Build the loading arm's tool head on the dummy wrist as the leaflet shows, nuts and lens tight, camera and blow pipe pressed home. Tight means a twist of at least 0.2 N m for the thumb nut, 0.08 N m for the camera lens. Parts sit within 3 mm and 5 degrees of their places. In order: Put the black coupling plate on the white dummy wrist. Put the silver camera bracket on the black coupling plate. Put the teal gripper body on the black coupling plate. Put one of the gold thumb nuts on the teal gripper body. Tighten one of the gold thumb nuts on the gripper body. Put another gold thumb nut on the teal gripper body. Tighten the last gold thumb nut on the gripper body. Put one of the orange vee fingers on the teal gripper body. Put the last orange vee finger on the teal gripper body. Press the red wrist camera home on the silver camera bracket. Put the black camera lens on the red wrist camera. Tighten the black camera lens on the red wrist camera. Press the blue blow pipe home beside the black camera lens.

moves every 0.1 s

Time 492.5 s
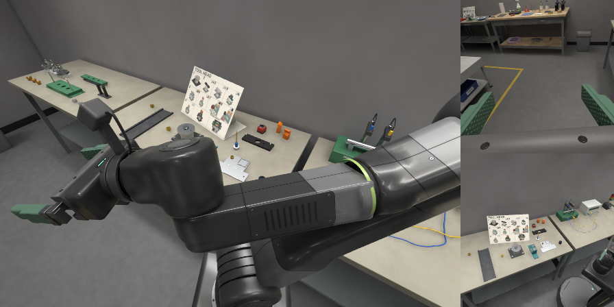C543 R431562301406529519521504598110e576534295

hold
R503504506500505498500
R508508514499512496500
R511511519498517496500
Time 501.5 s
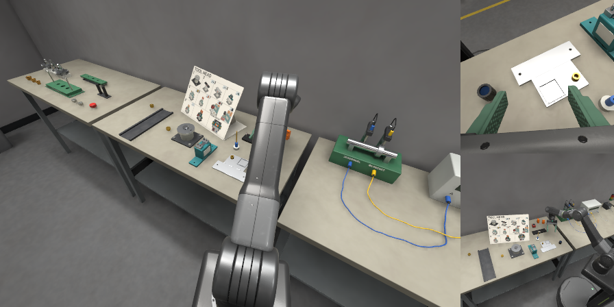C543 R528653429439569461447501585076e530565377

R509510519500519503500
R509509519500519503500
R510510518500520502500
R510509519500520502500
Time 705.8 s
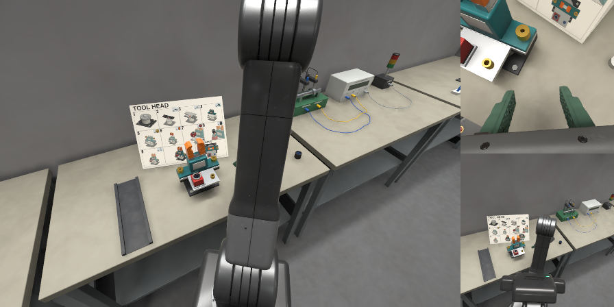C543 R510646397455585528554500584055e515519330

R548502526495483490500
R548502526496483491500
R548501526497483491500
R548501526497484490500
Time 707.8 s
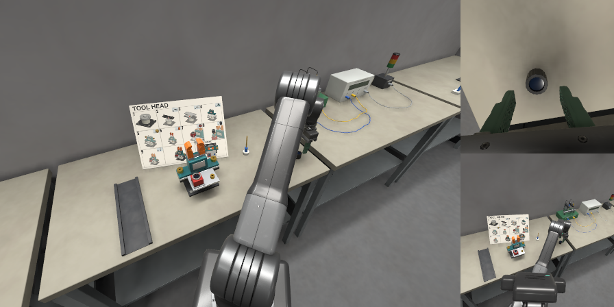C543 R584669439500600500464500593055e541562372

R498508499500501500500
R498515499
R499517499
R499515499
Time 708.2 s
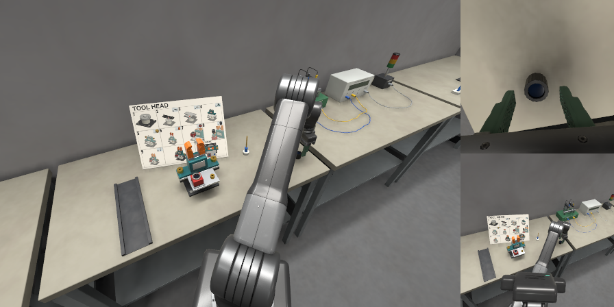C543 R584675439500600500465500594055e541565374

R499510499
R499506499
hold
hold
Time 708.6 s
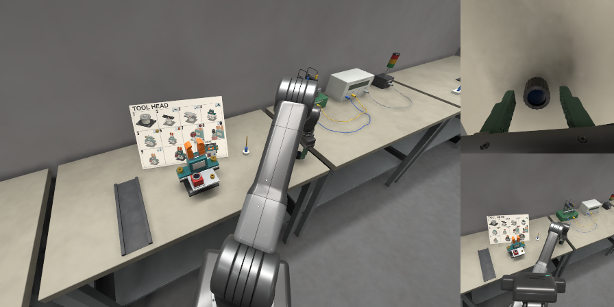C543 R583678439500600500465500594055e541567375

R499499499500500500460
R499499499500500500460
R499499499500500500460
R500499499500500500460
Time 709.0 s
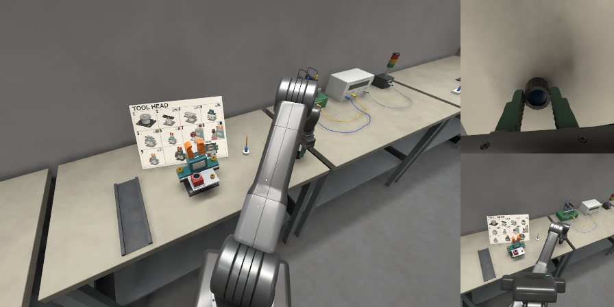C543 R583678439500600500465500594032e541567375

R500499499500500500490
R499499500500500500490
R499498500500500500490
R499495499
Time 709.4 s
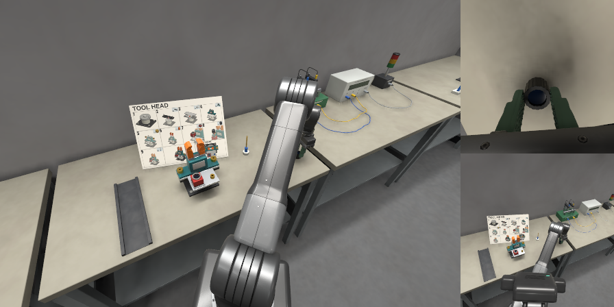C543 R583678439499600500465500594032e541567375

R499491499
R499483499
R499478499
R500483499
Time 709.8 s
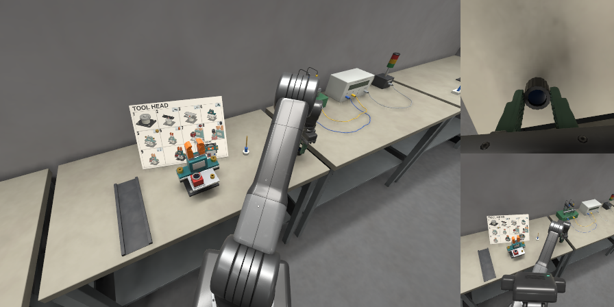C543 R583671439500600500465500594032e541564373

hold
hold
R499499499
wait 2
R498499499
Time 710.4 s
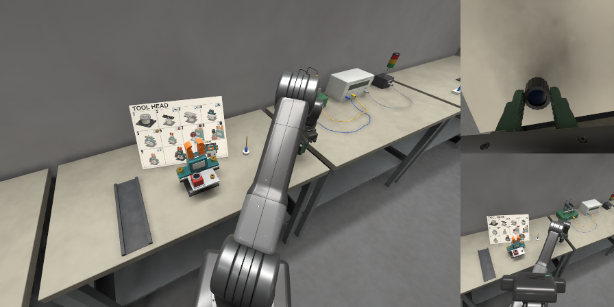C543 R584671439499600500465500594032e541563373

R498498499
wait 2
R499499499
hold
R494492497500496499500
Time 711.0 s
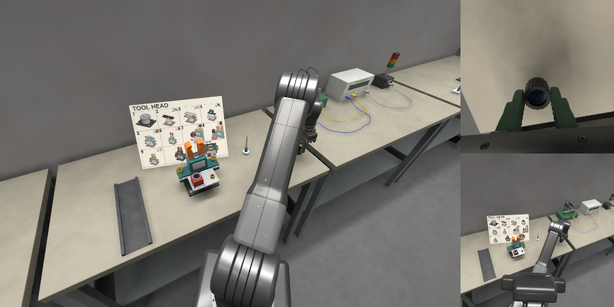C543 R583671439499600500465500594032e540563372

R486478492500490499500
R478468488500485500500
R474467486500483500500
R472470486500482500500
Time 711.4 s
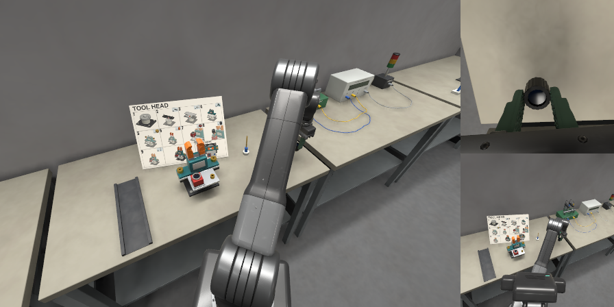C543 R575660435500600500448500585032e535552367

R472471486500481500500
R472471485499481500500
R471471485499481500500
R469473484500481501500
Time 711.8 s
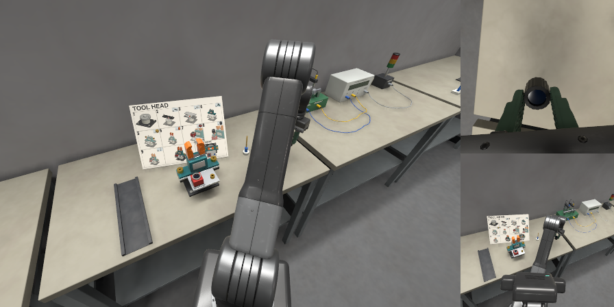C543 R564648429501600500426500567032e527540358

R468476483500481501500
R466480482500482500500
R464484482499482500500
R463488481499481500500
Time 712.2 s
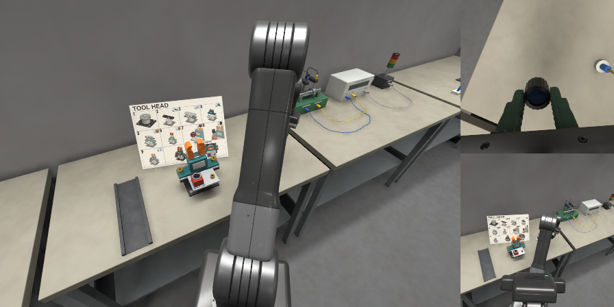C543 R549639422500600500410500544032e519531349

R463493481500481500500
R462496480500482500500
R462498480500482500500
R462499480500481501500
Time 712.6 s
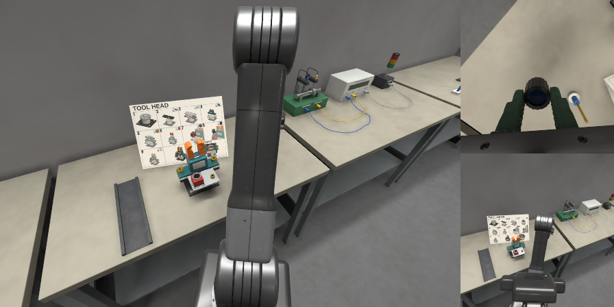C543 R533637414501600500402501518032e511524341

R462499480500481501500
R462499480500481500500
R462499481500482500500
R462499480499482500500
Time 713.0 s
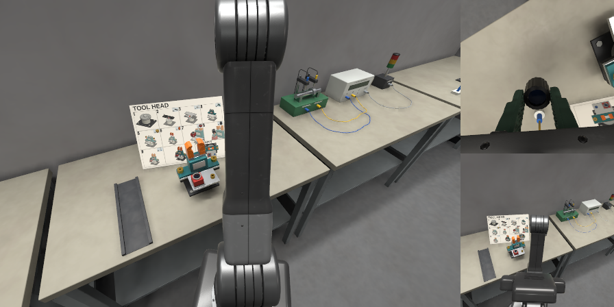C543 R517637405500600500401501490032e505520334

R462499480500481500500
R462499480500481501500
R462499480500482501500
R463499480500482500500
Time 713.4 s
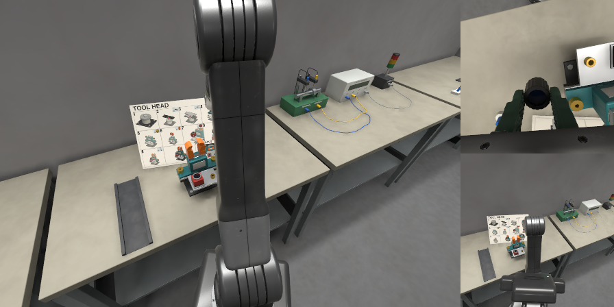C543 R501637397500600500407500463032e499518327

R463499480500481500500
R462499480499481501500
R462499480499482501500
R463500481500482500500
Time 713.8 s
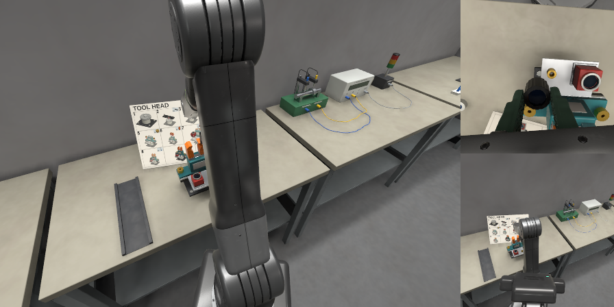C543 R485637389500600500421500439032e494516321

R463501480500481500500
R464503481500482501500
R468506483500483501500
R477510488500487500500
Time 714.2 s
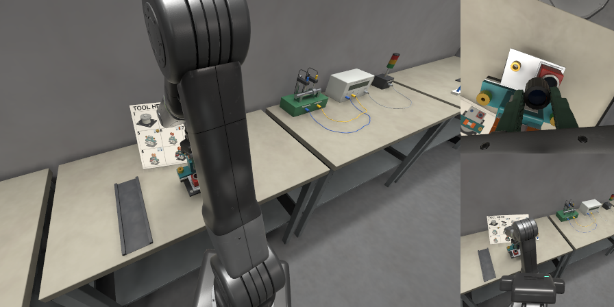C543 R470639381501600500440500420032e488515318

R488513494500493500500
R497511497
R501506499
hold
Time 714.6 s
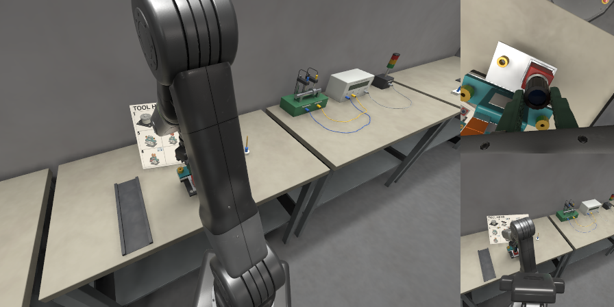C543 R466643380501600500445500416032e486517320

hold
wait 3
R502499500
hold
R502500499
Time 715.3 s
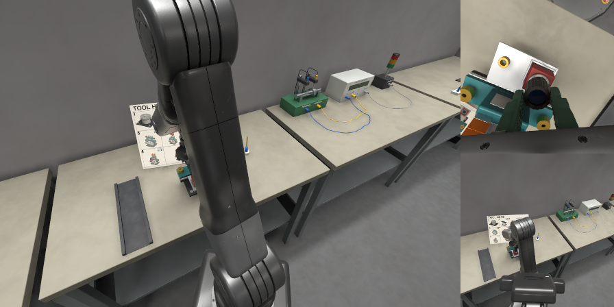C543 R467643380501600500445500416032e486517320

hold
hold
R500500500
R499500500500499501500
R499501499
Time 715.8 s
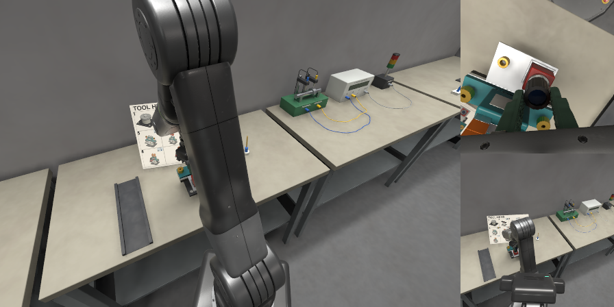C543 R467644380500600500446500416032e486517320

R500501499
R501502499
hold
R501502499
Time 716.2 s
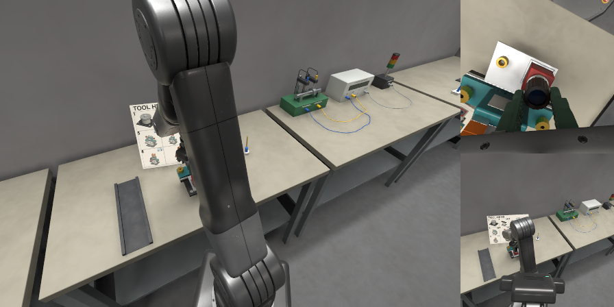C543 R467645380500600500446500416032e485517320

hold
R500502500
R501502500
hold
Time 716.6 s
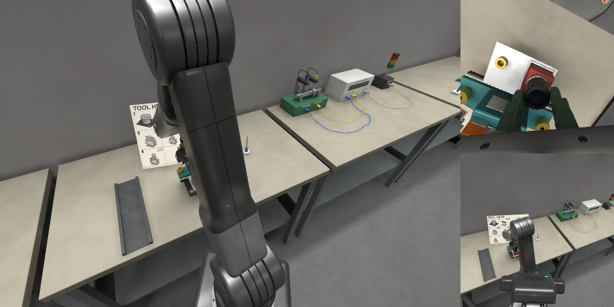C543 R466645380500600500446500416032e485517321

R501501500
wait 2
R501501500500521500500
R501501500500542500500
R501501500500550500500
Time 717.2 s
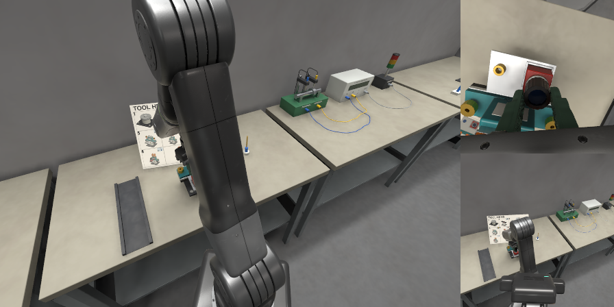C543 R466645380500600500424500435032e485517321

R501501500500551500500
R501501500500551501500
R501501499500551501500
R501501499500551500500
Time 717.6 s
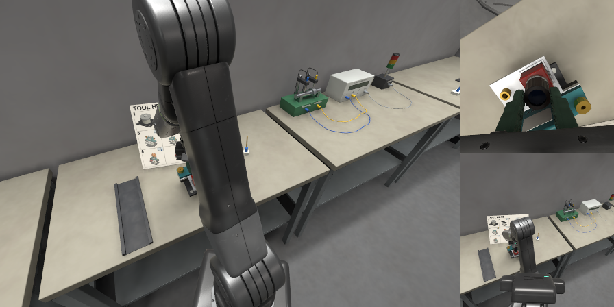C543 R467645380500600500400500504032e485517321

R501501499500551500500
R501501499500551501500
R501501499500551501500
R501501499500551500500
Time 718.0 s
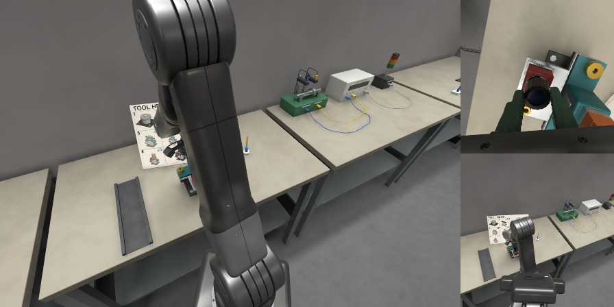C543 R467645380500600500429500570032e485517321

R501501499500551500500
R500501499501551501500
R500501499501551501500
R500501499500551500500
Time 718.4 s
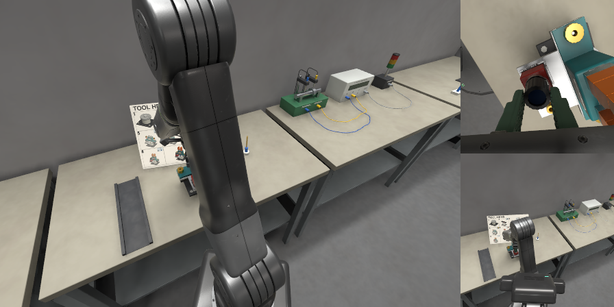C543 R467645380500600500495500600032e485517321

R500501499500552500500
R500501499501552500500
R500501499501548500500
R500501499500530500500
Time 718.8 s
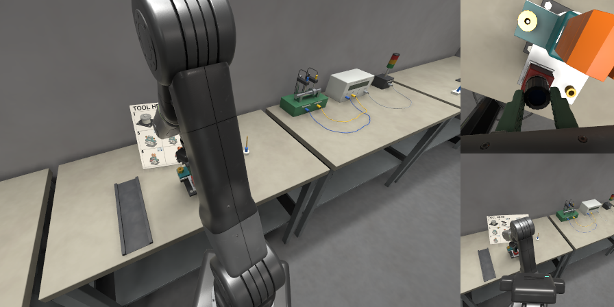C543 R467645379500600500564500577032e485517321

hold
R500501499501502500500
hold
hold
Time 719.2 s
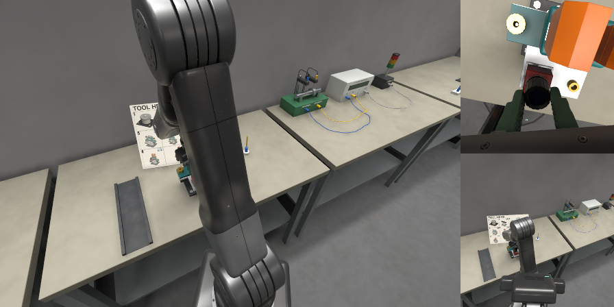C543 R467645379500600500571500571032e485517321

R500500500500500500510
R500499500500497500507
R500499500501477500500
R500499500501456500500
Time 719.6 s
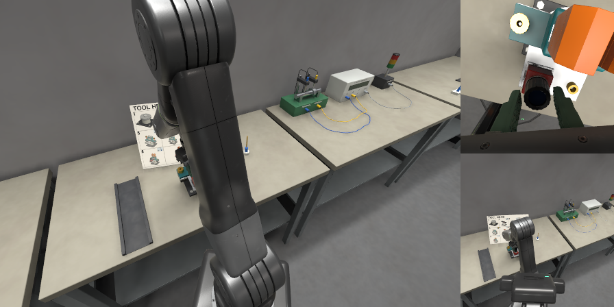C543 R467645379500600500561500580042e485517321

R501500499500446500500
R502500499500444500500
R501500500500444500500
R501499500500444500500
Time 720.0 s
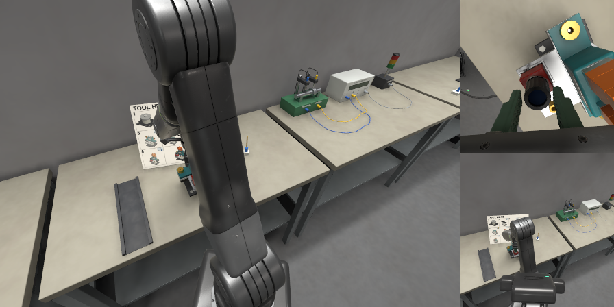C543 R467645380500600500484499599039e485517321

R501499500500444500500
R501499500500444500500
R500500500500444500500
R500500499500444500500
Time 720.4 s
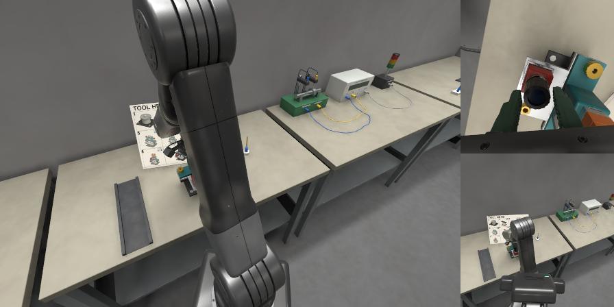C543 R467645380500600500416500555039e485517321

R501500499500444500500
R501499499500443500500
R500499500500443500500
R500499500500444500500
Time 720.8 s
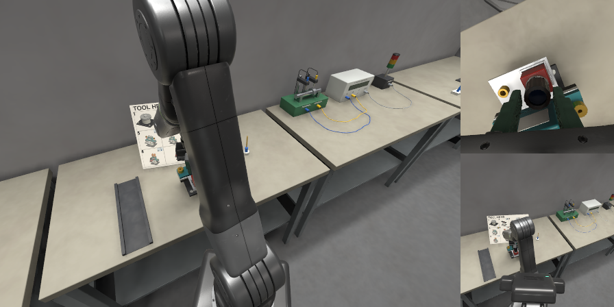C543 R467645380499600500403499474039e485517321

R500500499500444500500
R500500499501444500500
R500500499501444500500
R501499499500444499500
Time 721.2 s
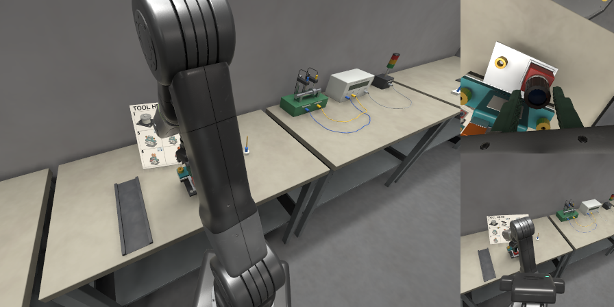C543 R466645380500600500453500412039e485517321

R501499499500444499500
R500499499500444500500
R501500499500444500500
R501500499500444500500
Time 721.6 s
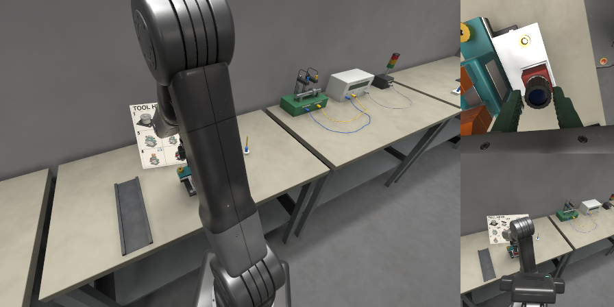C543 R466645380501600500534500406039e485517321

R501500498500444500500
R501499498500443500500
R501499499500443500500
R501499499500444500500
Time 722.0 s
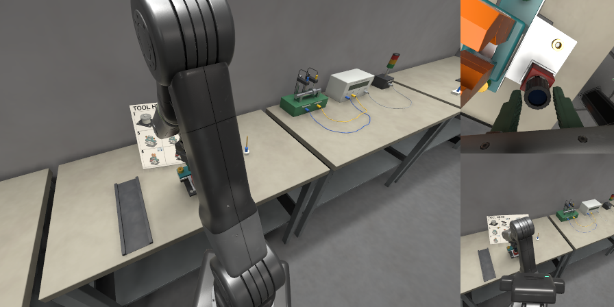C543 R466645379501600500593499462039e485517321

R501500499500444500500
R501500499500448500500
R501499499500467501500
R501499499500488501500
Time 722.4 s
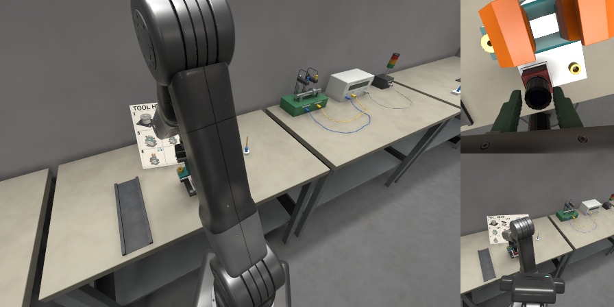C543 R467645379500600500595500530039e485517321

hold
R501500500500500500461
hold
hold
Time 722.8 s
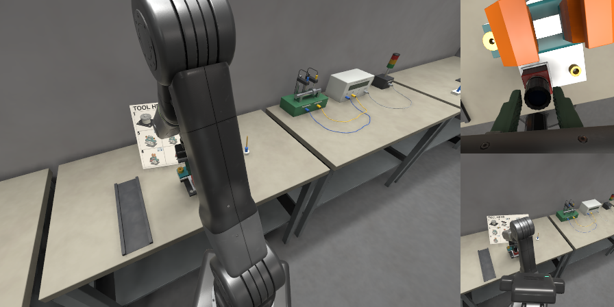C543 R467645379500600500595500532039e485517321

hold
hold
hold
R500499499500504500500
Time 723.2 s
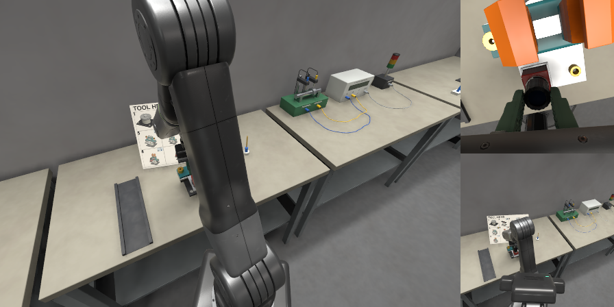C543 R467645379500600500595500531032e485517321

R500499499500523500500
R500500499500544500500
R500500499500554500500
R500500499500556500500
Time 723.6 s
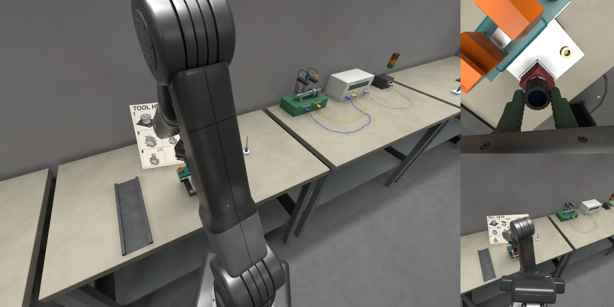C543 R466646379500600500595500469032e485517321

R500500500500556500500
R500500500500556500500
R500500500500556500500
R500500500500556500500
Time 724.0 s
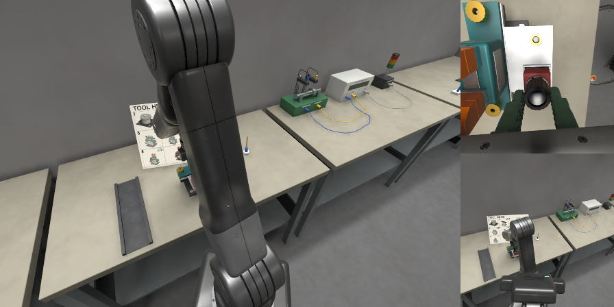C543 R466646380500600500541500409032e485517321

R500500500500556500500
R500500500500557500500
R500500500500557500500
R501500500500556501500
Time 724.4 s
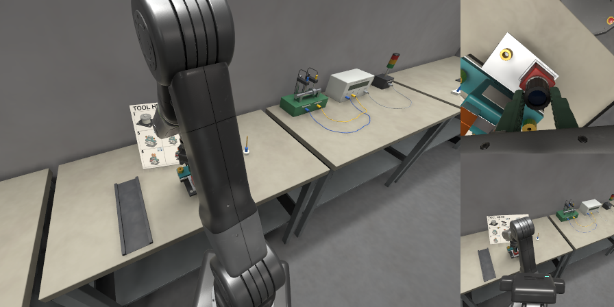C543 R466646380500600500460500408032e485517321

R501500500500556501500
R501500500500556500500
R501500500500556500500
R501500500500556501500
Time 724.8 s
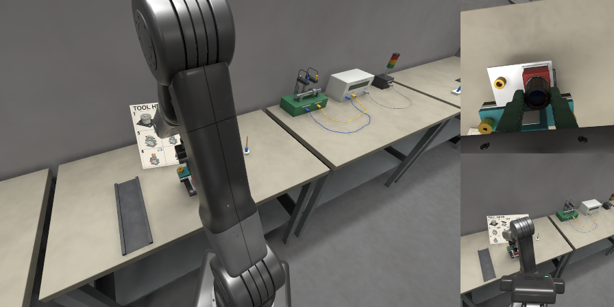C543 R467646380500600500405500468032e485517321

R501500500500557501500
R501500500500557500500
R501500500500556500500
R501500500500556501500
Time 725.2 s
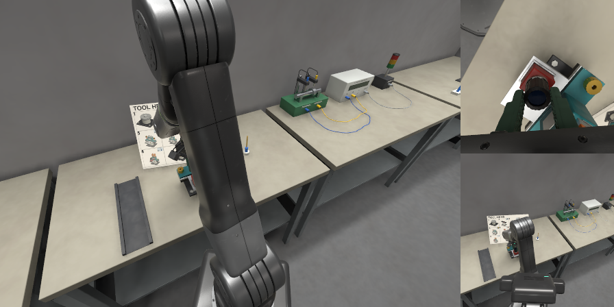C543 R467646380500600500412500548032e485517321

R501500499501556501500
R501500499501556500500
R501500499500556500500
R501499499500556500500
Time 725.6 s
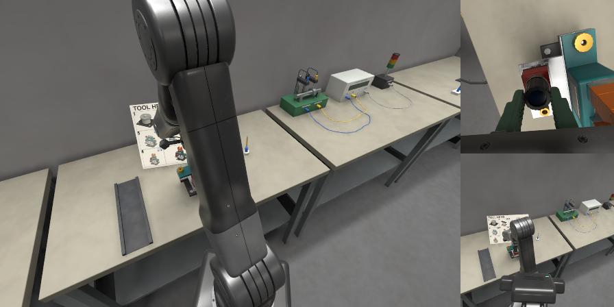C543 R467646380500600500477500597032e485517321

R501500499501556500500
R501500499501556500500
R501499499500557500500
R501499499500553500500
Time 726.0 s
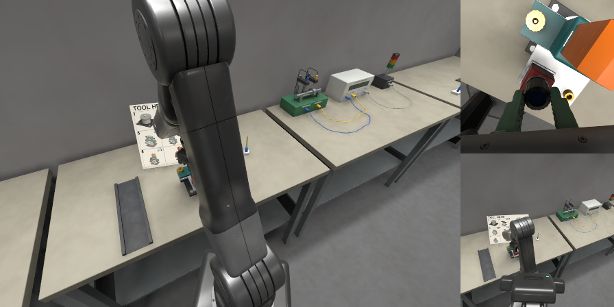C543 R467646379500600500556500583032e485517321

R501500499501533500500
R501500499501512500500
hold
hold
R501499499500500500510
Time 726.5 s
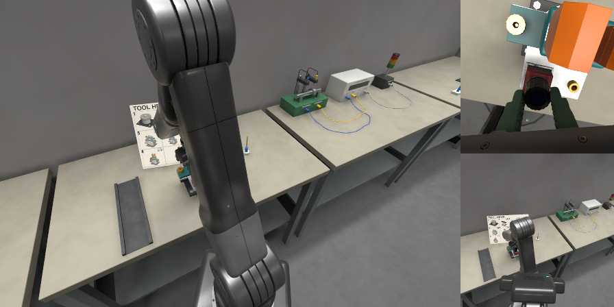C543 R467646379500600500571500570032e485517321

R501499499500500500507
hold
hold
R500499499501496500500
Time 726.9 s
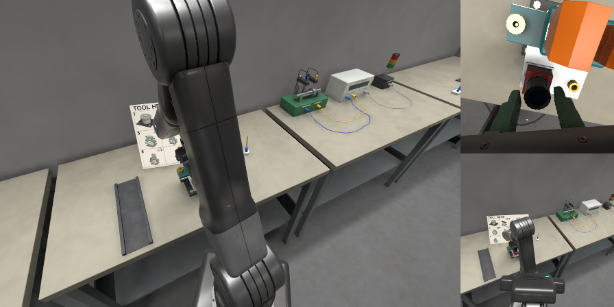C543 R467646379500600500571500570039e485517321

R500500500501477500500
R501500500500456500500
R502499500500446500500
R501499500500444500500
